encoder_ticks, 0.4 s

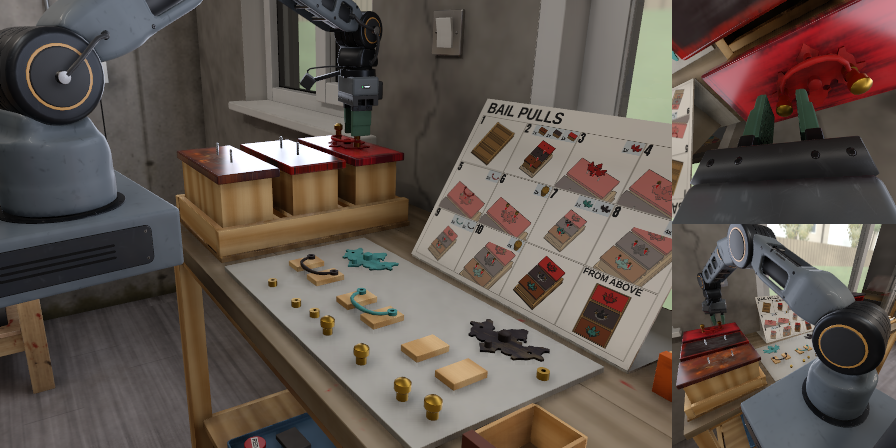R joints -11 54 60 0 66 30, 647 113 190, 0 0 -100, 33 94 0, 29. Torso joints 581. Base. Camera -81 -795 376, 56 76 -32, 80 -60 0
1924,2663,2727,2049,2800,2390,29,581,0,0,2048

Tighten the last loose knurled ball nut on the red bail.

1925,2666,2723,2050,2803,1742,29,581,0,0,2048
